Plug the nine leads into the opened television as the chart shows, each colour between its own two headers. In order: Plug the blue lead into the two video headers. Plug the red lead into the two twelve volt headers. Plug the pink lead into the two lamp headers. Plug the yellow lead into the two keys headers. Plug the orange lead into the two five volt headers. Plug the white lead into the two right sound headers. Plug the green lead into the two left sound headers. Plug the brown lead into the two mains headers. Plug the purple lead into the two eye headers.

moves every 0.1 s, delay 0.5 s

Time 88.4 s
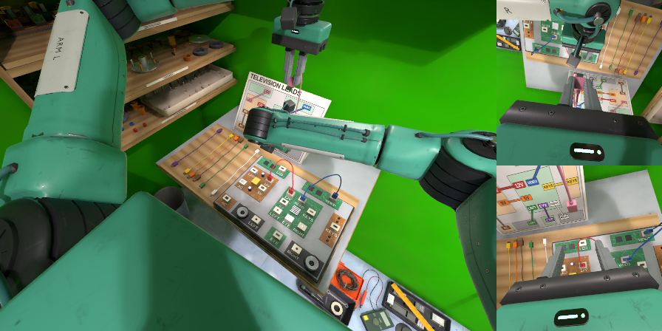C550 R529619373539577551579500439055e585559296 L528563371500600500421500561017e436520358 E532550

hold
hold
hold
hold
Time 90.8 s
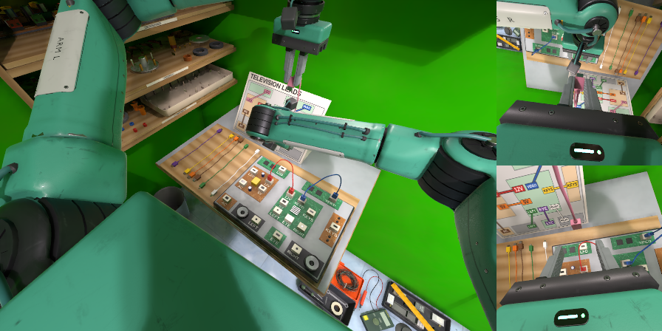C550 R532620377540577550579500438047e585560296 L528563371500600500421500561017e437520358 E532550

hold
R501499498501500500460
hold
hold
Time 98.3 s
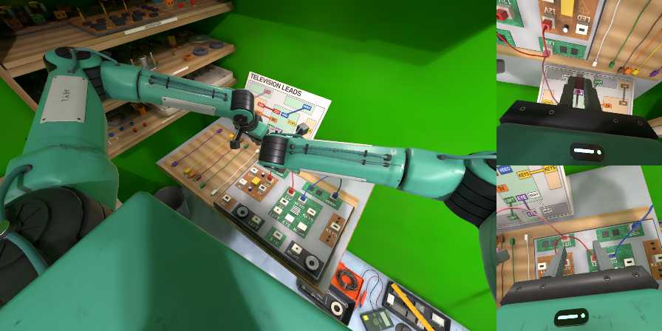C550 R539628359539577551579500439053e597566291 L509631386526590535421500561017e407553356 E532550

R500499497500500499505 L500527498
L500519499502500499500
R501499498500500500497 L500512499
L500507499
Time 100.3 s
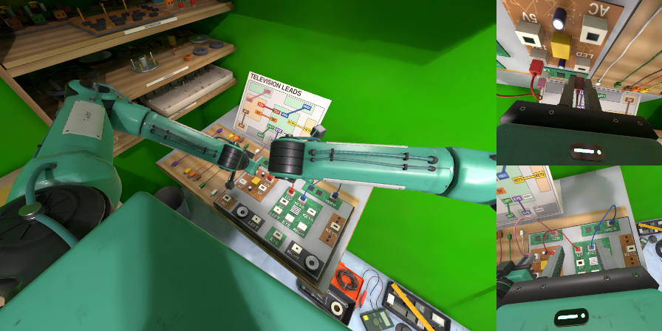C550 R542618345539577550579500439056e607559287 L507657380538579549421500561017e404569354 E532550

L500504499
L500506499
L501507499
L501508499
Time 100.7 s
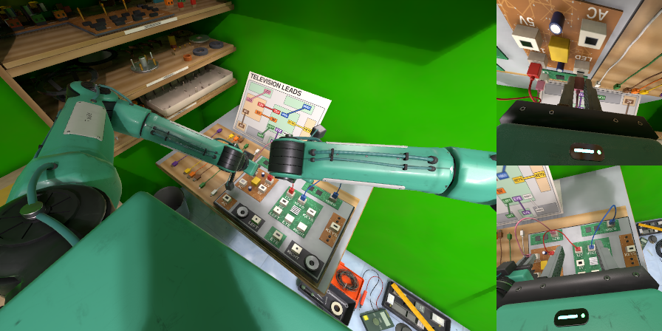C550 R542618345539577550579500439056e607559287 L506659381538579549421500561017e404570354 E532550

L501508499
L501508499
L501499499
hold
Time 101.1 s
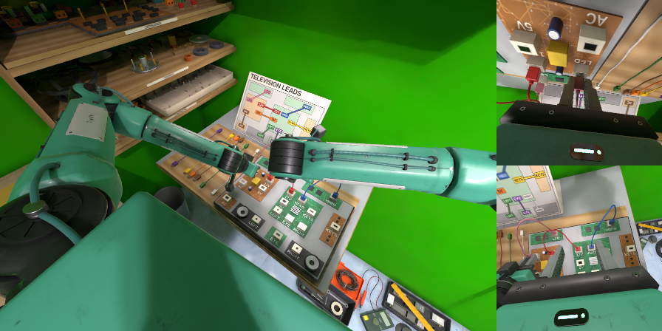C550 R542618345539577550579500439056e607559287 L506661381538578549421500561017e405572355 E532550

hold
hold
hold
hold
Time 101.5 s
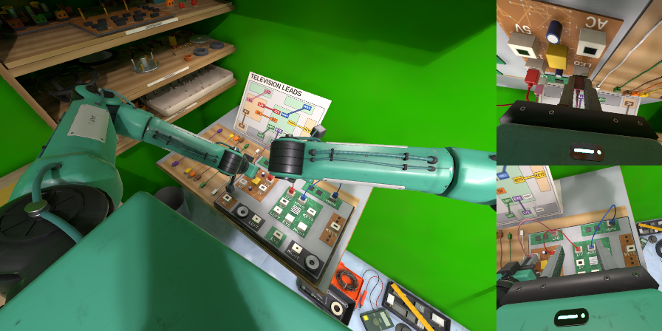C550 R542618345540577550579500439056e607559288 L507662381538578550421500561017e406573355 E532550

L501500499
hold
L501501499
hold
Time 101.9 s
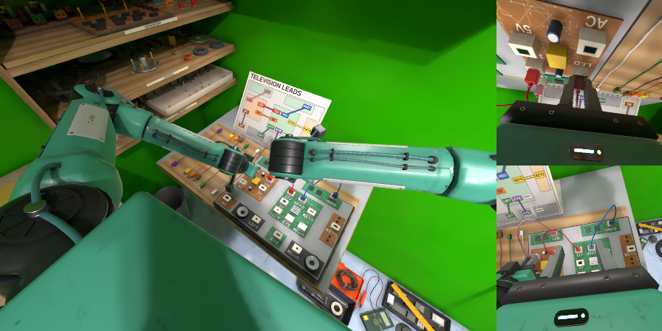C550 R542618345539577550579500439056e607559287 L506662381538579549421500561017e405572354 E532550

hold
L500499499
hold
hold
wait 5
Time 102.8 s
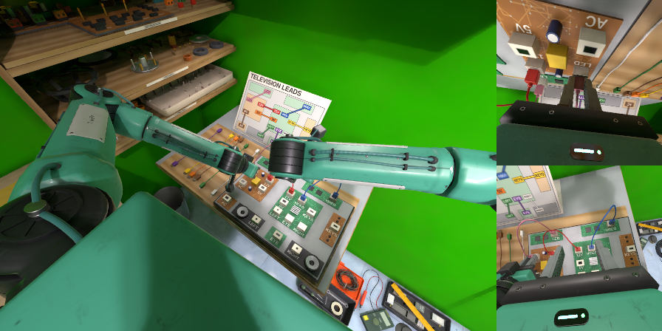C550 R542618345539577550579500439056e607559287 L506662380538579549421500561017e405572354 E532550

L500499498500500500514
L500499499500500500513
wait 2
L500497497
L497491494
L492487491499500501500
L481488493494500505500
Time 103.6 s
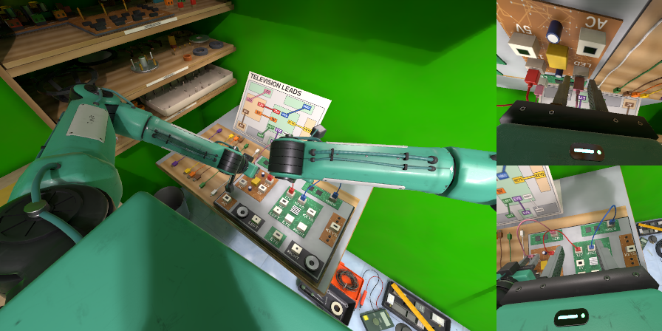C550 R542618345539577550579500439056e607559287 L506662380538579549421500561030e405572354 E532550

L469492497489500509503
L458499502483500514500
L450505504478500518494
L447505506476500519500e494480498
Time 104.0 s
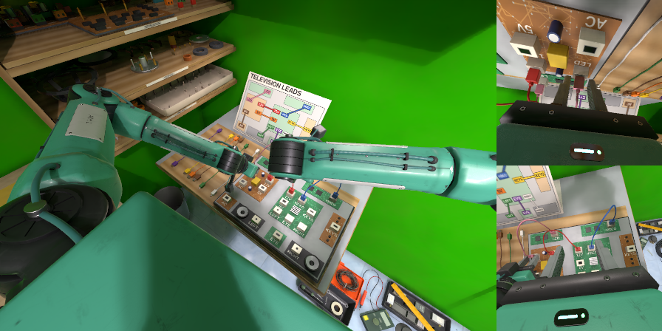C550 R542618344539577550579500439056e606559287 L506660380538579549421500561030e404572354 E532550

L446503506475500519500
L444502506475500519500
L444502505476500519500
L444501506476500520500
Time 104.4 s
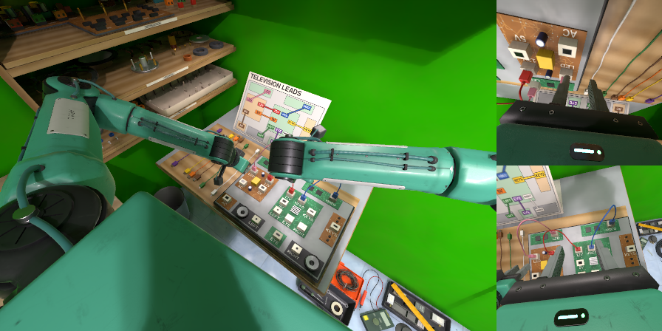C550 R542618345539577550579500439056e607559287 L493658379527589536421500561033e397564351 E532550

L446500506475500520497
L447500506475500520500
L450501505476500520500
L457505502477500519500
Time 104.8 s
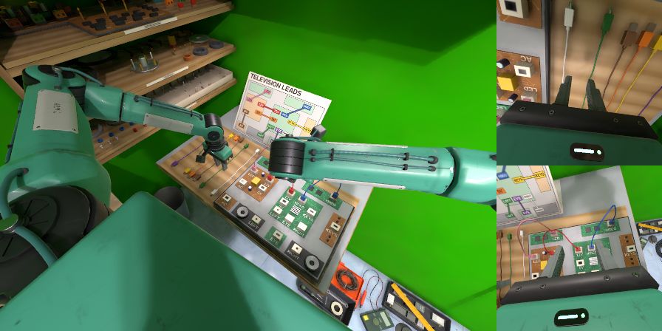C550 R542618345539577550579500439056e607559287 L470660382501600501421500562027e394559349 E532550

L467508500479500518500
L482510499484500513500
L494509498490501508500
L499506497495501505500
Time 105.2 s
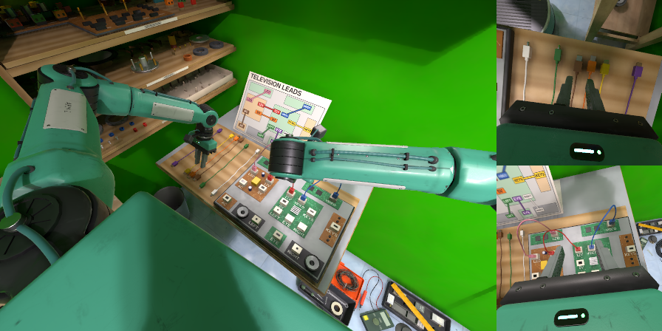C550 R542618345539577550579500439056e607559287 L449661384477593470421501561024e400560353 E532550

L500504497498500504500
L500501499499500502500
hold
hold
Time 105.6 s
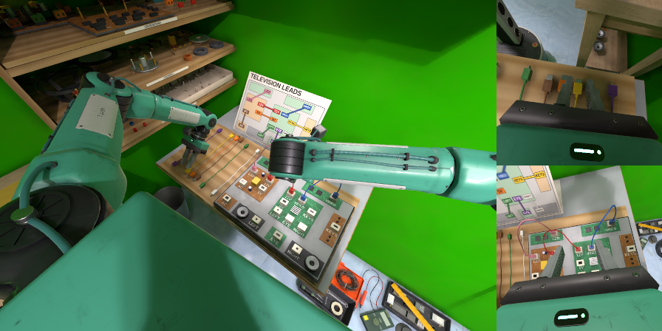C550 R542618344539577550579500439056e607559286 L432664385456568441421501561024e413568358 E532550

L500499498
L500500499
L499502501500499500500
L500504502
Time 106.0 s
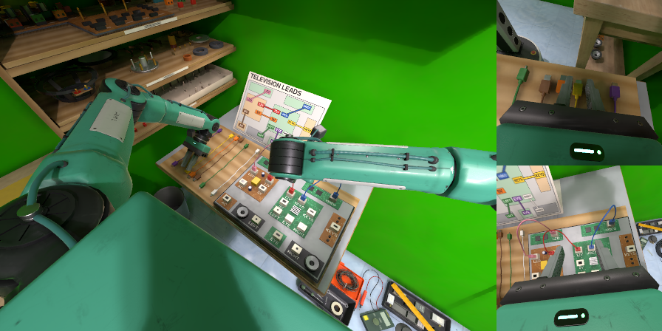C550 R542618344539577550579500439056e607559287 L432667385452562438421500561024e418572360 E532550

L500505500
L500504499
L499504499
L500504498
L500498498
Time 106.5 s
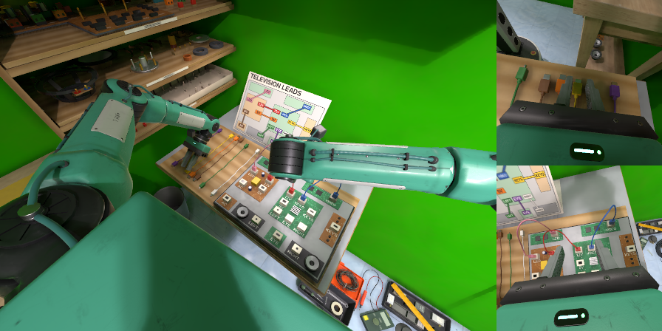C550 R542618344539577550579500439056e607559287 L432668386452562437421500561024e419572360 E532550

hold
hold
hold
hold
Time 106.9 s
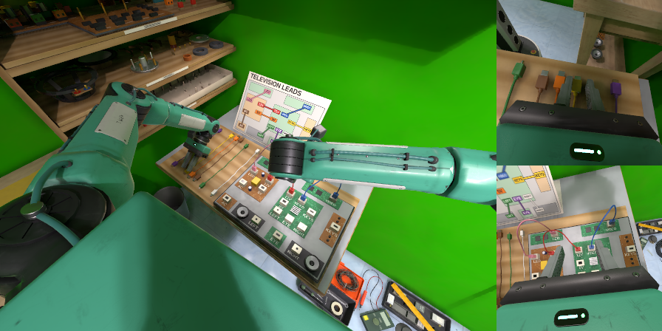C550 R542618344539577550579500439056e607559287 L432670386452562437420500561024e420574360 E532550

hold
L501499499500500500476
hold
hold
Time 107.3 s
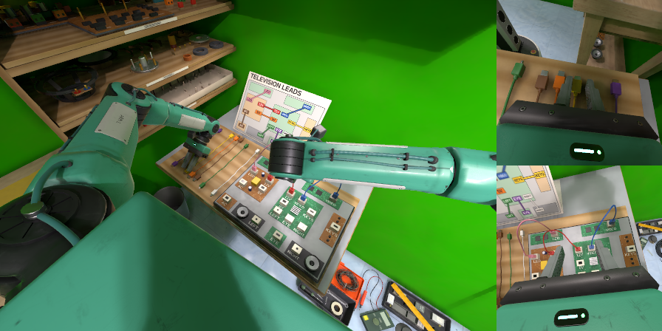C550 R542618344539577550579500439056e607559287 L432670386452562437420500561024e420574360 E532550

L500499498501500501500
hold
hold
L500499499500500500524
hold
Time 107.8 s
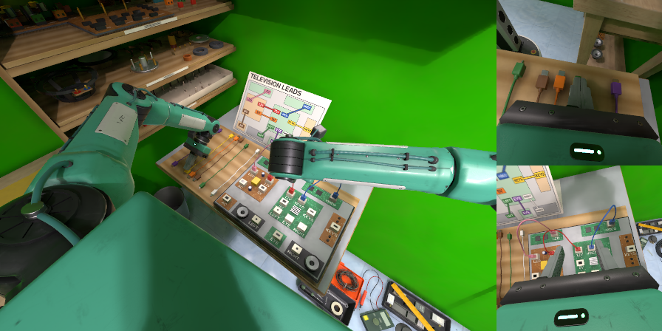C550 R542618344539577550579500439056e607559287 L432670386452562437420500561000e420574360 E532550

hold
L500499498
L500498498
L500494498
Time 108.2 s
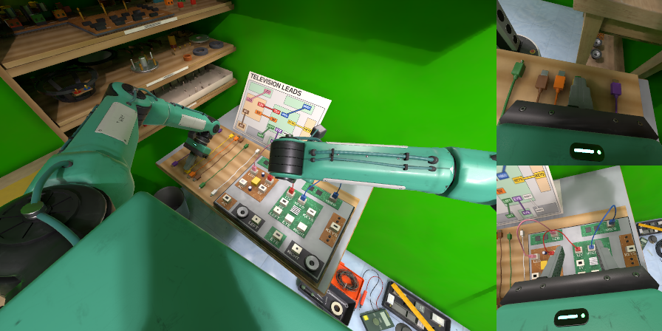C550 R542618344539577550579500439056e607559287 L432670386452562438420499561000e420574360 E532550

L500489498
L500490498
hold
L501498499
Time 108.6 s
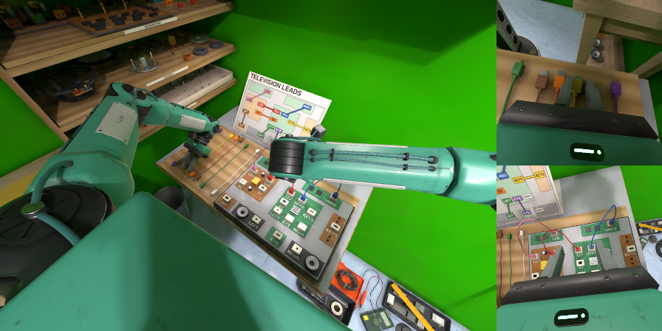C550 R542618344539577550579500439056e607559287 L432670386452561437421500561024e420574360 E532550

hold
hold
L501500498
L501502498
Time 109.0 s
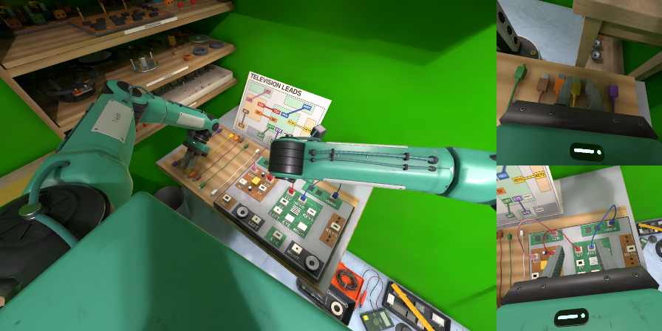C550 R542618344539577550579500439056e607559287 L431667386452562438420499561024e419573360 E532550

L501504498500500499500
L501504498
L500504499
L500504499
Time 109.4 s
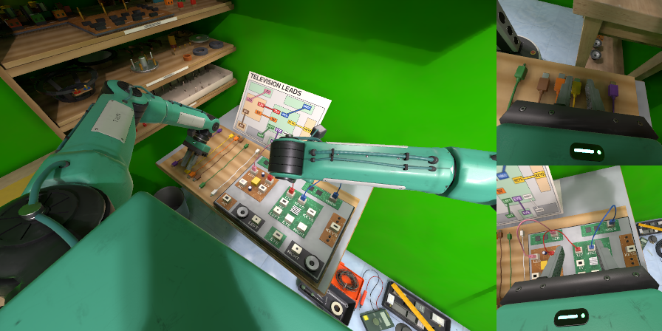C550 R542618344539577550579500439056e607559287 L432667386452561437420500561024e419573360 E532550

L500505498
L501505498
L501504499
L501504499
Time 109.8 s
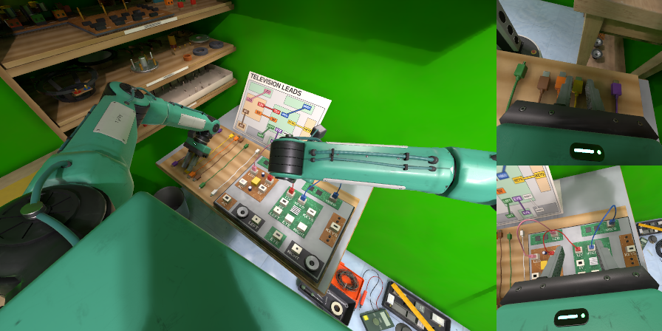C550 R542618344539577550579500439056e607559287 L432669386452562437421500561024e420574360 E532550

L500504499
L500499498
hold
hold
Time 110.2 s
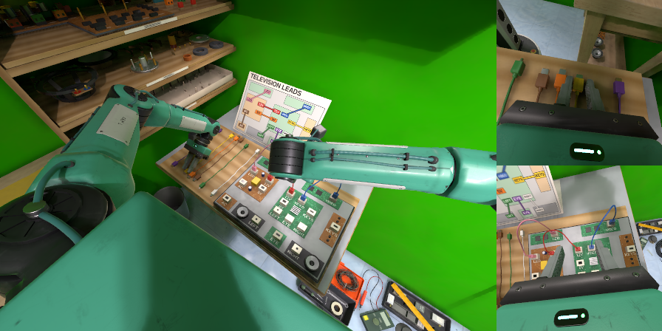C550 R542618344539577550579500439056e607559287 L432672386452562437420500561024e421576360 E532550

hold
hold
hold
L500498499500500500476
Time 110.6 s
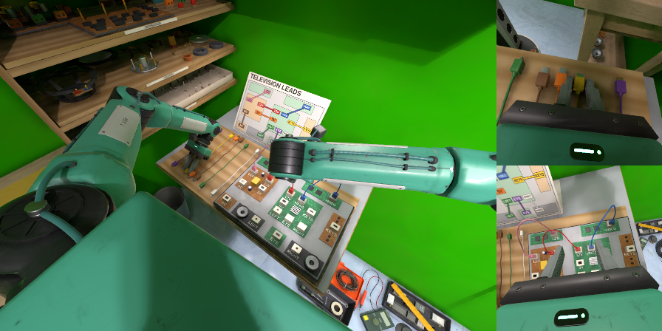C550 R542618345539577550579500439056e606559287 L432673386452562437420500561024e422577360 E532550

hold
hold
hold
hold
hold
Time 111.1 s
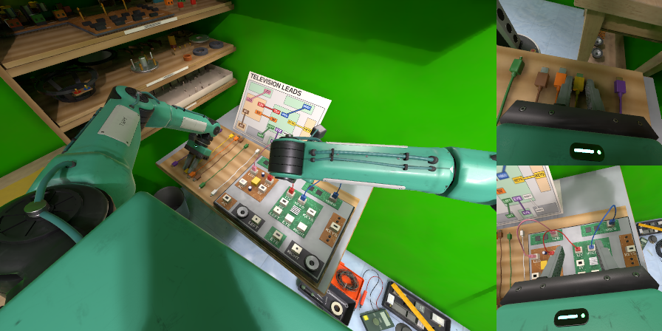C550 R542618344539577550579500439056e607559287 L432673386452562437420500561023e421577360 E532550

L501493498
L501486498
L500478499502500499500
L501473500504500497500
L506468507509500493500
L513464515513500490500
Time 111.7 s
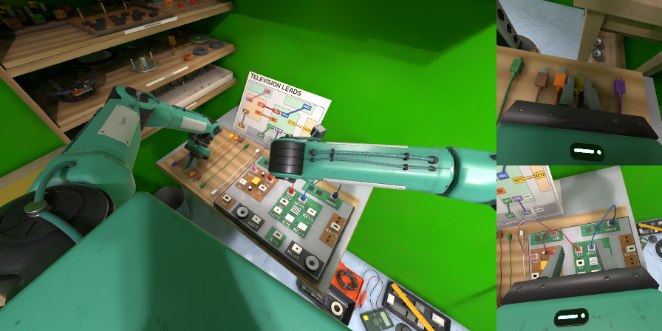C550 R542618344539577550579500439056e607559287 L432672386452562437421500561017e421577360 E532550

L521462523517500487500e480472493
L527462529519500485500
L531463536519500485500
L532466539518500486500
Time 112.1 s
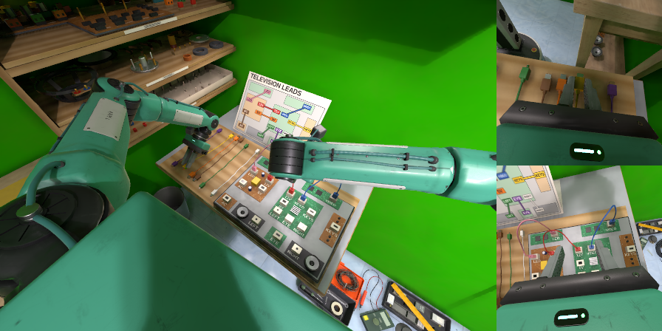C550 R542618344539577550579500439056e607559286 L433663386454566441421500561017e415571359 E532550

L535470541517501487500
L537473541515501488500e515491507
L538473541515500489500e518490508
L536472540514500489500
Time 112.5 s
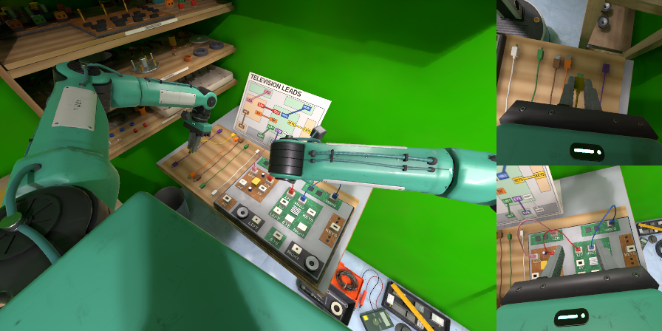C550 R542618344539577550579500439056e607559287 L441650396467585458421500561017e405560355 E532550

L529473533511500491500
L522473526509500493500
L513473516506500496500
L506472508503500498500
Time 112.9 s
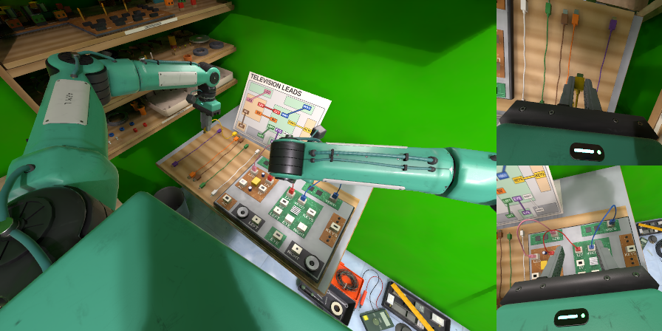C550 R542618344539577550579500439056e607559287 L458635417487598483421501562017e407555356 E532550

L502470502502500499500
L501468499e502489500
L502465495e503485500
L506460491
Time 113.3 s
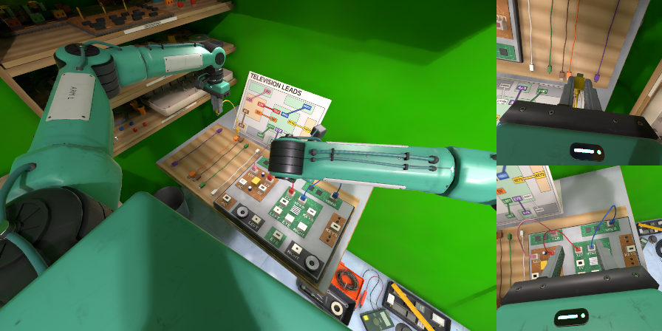C550 R542617344539577550579500439056e607559286 L469623430499600498421500562017e412552358 E532550

L510452484
L512444479
L517440473e503477497
L522440468
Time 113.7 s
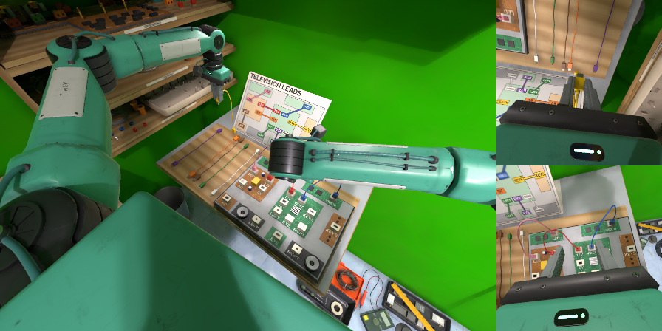C550 R542618344539577550579500439056e607559286 L470611432500600500421500562017e412548358 E532550

L527442463
L531447460
L535460456e513481500
L537474452e513483500
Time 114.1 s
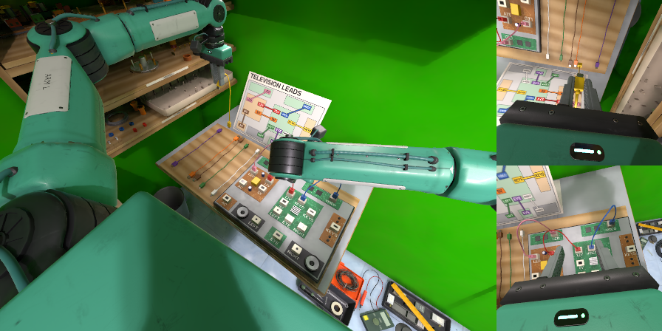C550 R542618344539577550579500439056e607559286 L474590425500600501421500562017e410541356 E532550

L537487450e512489501
L537497449e513493503
L537500449e516493504
L537500450e520492504
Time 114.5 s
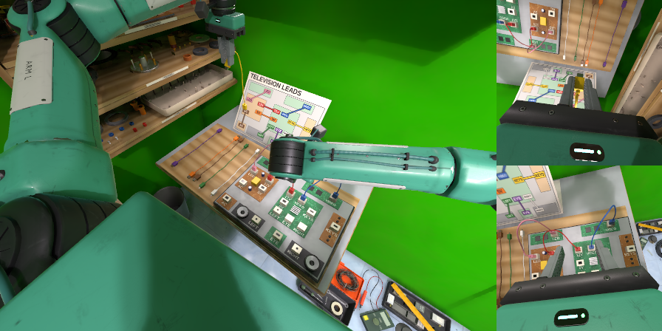C550 R542617344540577550579500438056e607559287 L486566410500600501421500562017e412531355 E532550

L538500450e523491504
L539501449e527490504
L540501448e531489504
R501499497 L539500448e534489503
